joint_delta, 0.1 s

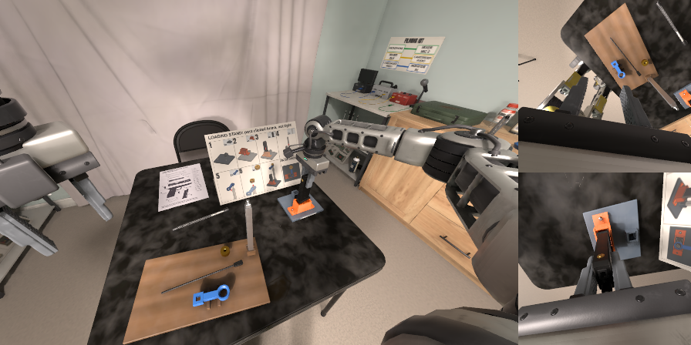R joints 79 56 -87 79 -95 83 -68, 501 -365 871, 0 0 -100, 100 2 0, 21. L joints 111 44 -82 120 -66 101 -66, 334 142 1089, 0 0 -100, 57 -82 0, 50. Torso joints 397. Base. Camera 121 -32 1283, 74 -29 -61, -36 -93 0

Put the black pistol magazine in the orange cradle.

R482495496492494479498479 L500501500501500500500500 B500500500
